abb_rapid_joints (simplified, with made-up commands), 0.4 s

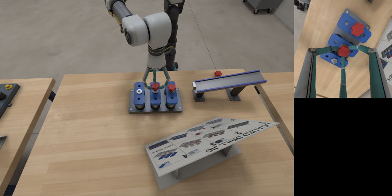R joints 86 44 -83 53 -95 91 -158, 671 -359 152, 0 0 -100, 98 -21 0, 40, tips 0 -24 198, 24 14 199, -22 14 199. Torso joints 429. Base. Camera 1067 -494 679, -53 12 -84, 26 96 -3
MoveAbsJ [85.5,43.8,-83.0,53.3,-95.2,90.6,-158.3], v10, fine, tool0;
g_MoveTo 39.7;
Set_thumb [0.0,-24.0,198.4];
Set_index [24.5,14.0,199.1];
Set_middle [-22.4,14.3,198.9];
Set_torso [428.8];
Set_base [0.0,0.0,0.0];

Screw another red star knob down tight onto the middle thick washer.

MoveAbsJ [85.0,43.8,-83.1,53.4,-95.2,90.1,-158.2], v20, fine, tool0;
g_MoveTo 24.8;
Set_thumb [0.0,-6.9,193.4];
Set_index [-3.5,1.0,189.1];
Set_middle [4.3,1.7,190.0];
Set_base [-0.1,0.1,0.0];
